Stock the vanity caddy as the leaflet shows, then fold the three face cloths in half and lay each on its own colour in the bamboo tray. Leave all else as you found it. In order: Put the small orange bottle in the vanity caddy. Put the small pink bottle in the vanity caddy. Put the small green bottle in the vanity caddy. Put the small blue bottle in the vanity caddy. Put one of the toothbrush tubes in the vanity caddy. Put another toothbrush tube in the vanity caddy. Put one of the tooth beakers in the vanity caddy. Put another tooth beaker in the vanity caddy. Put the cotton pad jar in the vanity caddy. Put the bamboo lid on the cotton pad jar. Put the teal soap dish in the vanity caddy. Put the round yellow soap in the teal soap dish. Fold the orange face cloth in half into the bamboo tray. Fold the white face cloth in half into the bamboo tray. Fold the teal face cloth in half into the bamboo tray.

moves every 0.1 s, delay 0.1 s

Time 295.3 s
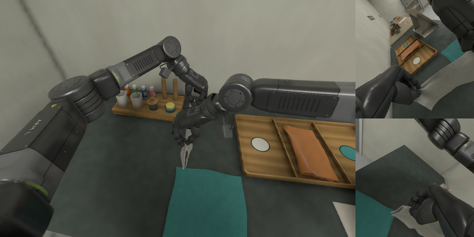C545 R508598326498600501403497523000t517541622i525555625m506555624r490543556l478542551e605536286 L520598371500600498403500522000t517461624i524446626m502450624r490457556l478458551e446557325 E514543

B528441495
B526445495
B524449496
B522453496
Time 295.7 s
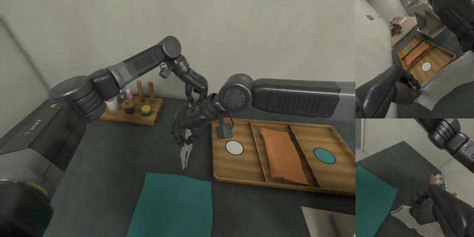C545 R508598326498600501403497523000t517541622i525555625m506555624r490543556l478542551e603536285 L520598371499600498403500522000t517460624i524446626m502450624r490457556l478458551e445557325 E514543

B520457496
B517462497
B515467498
B513472498
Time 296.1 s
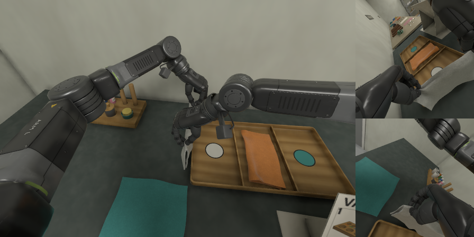C545 R508598326498600501403497523000t517541622i525555625m506555624r490543556l478542551e602536285 L520598371499600498403500522000t517460624i524446626m502450624r490457556l478458551e444557324 E514543

B511478498
B508484498
B505490499
hold
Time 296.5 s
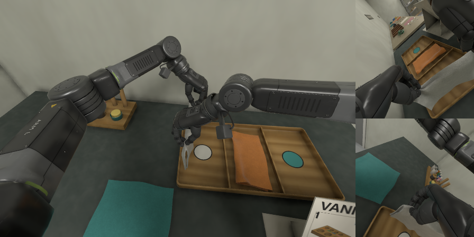C545 R508598326497600501403497523000t517541622i525555625m506555624r490543556l478542551e601536285 L520598371499600498403500522000t517460624i524446626m502450624r490457556l478458551e442557324 E514543

hold
hold
hold
hold
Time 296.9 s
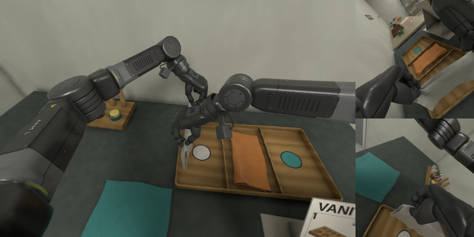C545 R509598326498600502403498523000t517541622i525555625m506555624r490543556l478542551e602536285 L520597371500600498403500522000t517460624i524446626m502450624r490457556l478458551e443558324 E514543

hold
hold
hold
hold
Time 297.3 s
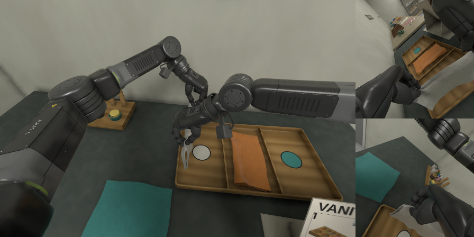C545 R509598326498600501403497523000t517541622i525555625m506555624r490543556l478542551e601536285 L520598371500600498403500522000t517460624i524446626m502450624r490457556l478458551e443558324 E514543

hold
hold
hold
hold
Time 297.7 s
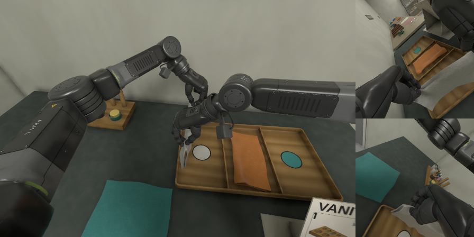C545 R509598326498600501403498523000t517541622i525555625m506555624r490543556l478542551e601536285 L520598371500600498403500522000t517460624i524446626m502450624r490457556l478458551e443558324 E514543

hold
hold
R506499498500499500500 L505498498500499500500
R512499496500498500500 L510498497500498500500
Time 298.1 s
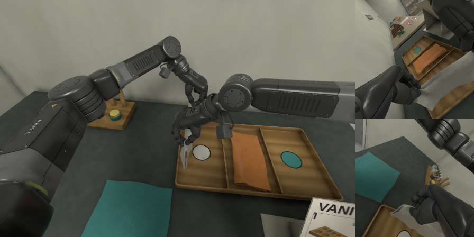C545 R509598326498600501403498523000t517541622i525555625m506555624r490543556l478542551e602537285 L520598371500600498402500522000t517460624i524446626m502450624r490457556l478458551e443558324 E514543

R520499495500497500500 L516500496500497500500
R524500494500497500500 L520501495501496500500
R526501494500496500500 L522502495501496500500
R526503494500496500500 L521502496500496500500
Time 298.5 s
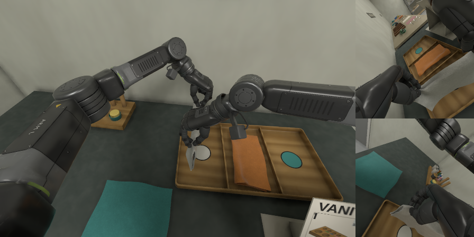C545 R517598325498600501402498519000t517541622i525555625m506555624r490543556l478542551e609540281 L527598370500600499402500517000t517460624i524446626m502450624r490457556l478458551e447558325 E514543

R526504494500496500500e518506486 L520503496500495500500
R526504495500496500500 L520504497501495500500e513500500
R525505495500496500500 L521505496501496500500e514499499
R524505495500496500500 L521505496501497500500
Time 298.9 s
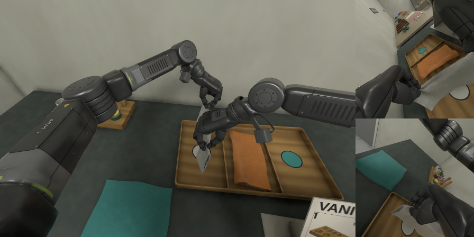C545 R528600323497600502401497513000t517541622i525555625m506555624r490543556l478542551e616542275 L535600369500600498401500511000t517461624i524447626m502450624r490457556l478458551e452558325 E514543

R523509495500497499500 L519509496500498500500
R522510496 L518510497
R520514496 L516512498
R518516497500500500500 L515513498
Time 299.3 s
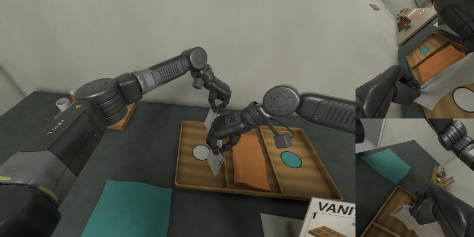C545 R537604322498600502401498510000t517541622i525555625m506555624r490543556l478542551e621546270 L544604368500600498400500509000t517461624i524447626m502450624r490457556l478458551e459560324 E514543

R514513497 L511511499
R509509498 L507507499
R504504498 L503503499
hold
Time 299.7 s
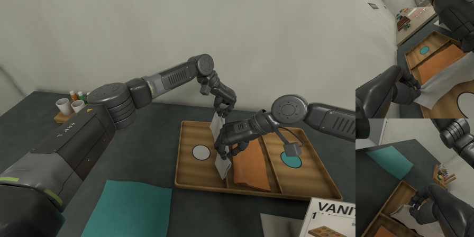C545 R542610321497600502401497510000t517541622i525555625m506555624r490543556l478542551e623549267 L548608367500600498400500509000t517461624i524447626m502450624r490457556l478458551e463562323 E514543

hold
hold
hold
hold
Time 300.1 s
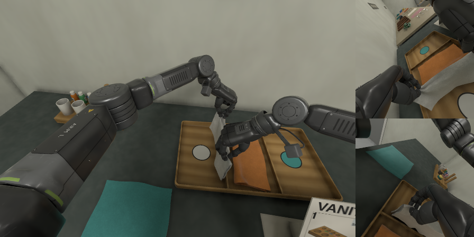C545 R543610321498600502401497510000t517541622i525555625m506555624r490543556l478542551e623549267 L548609367500600498400500509000t517461624i524447626m502450624r490457556l478458551e464562323 E514543

hold
hold
hold
hold
